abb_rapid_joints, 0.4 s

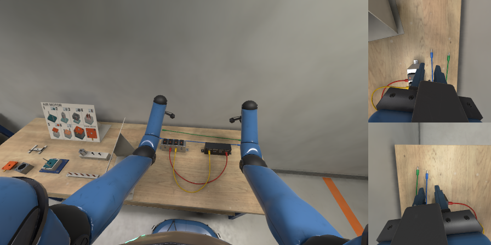R joints 8 44 64 -14 -103 67, 675 -350 191, 4 -24 -97, -98 -20 1, 27. L joints -2 44 64 -15 -105 75, 682 250 192, 5 24 -97, 98 -22 0, 27. Torso joints 716. Base. Camera 110 7 843, 68 6 -73, 9 -100 0
T_ROB_R: MoveAbsJ [7.8,44.0,63.9,-14.1,-103.5,66.7], vmax, fine, tool0;
T_ROB_R: g_MoveTo 26.6;
T_ROB_L: MoveAbsJ [-2.0,43.8,64.5,-14.7,-105.2,75.0], vmax, fine, tool0;
T_ROB_L: g_MoveTo 26.6;
Set_torso [716.3];
Set_base [0.0,0.0,0.0];

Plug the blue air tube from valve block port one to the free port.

T_ROB_R: MoveAbsJ [10.1,50.6,52.7,-14.9,-100.1,77.2], vmax, fine, tool0;
T_ROB_L: MoveAbsJ [-0.2,50.2,53.8,-15.3,-103.2,85.4], vmax, fine, tool0;
Set_base [0.1,0.0,0.0];
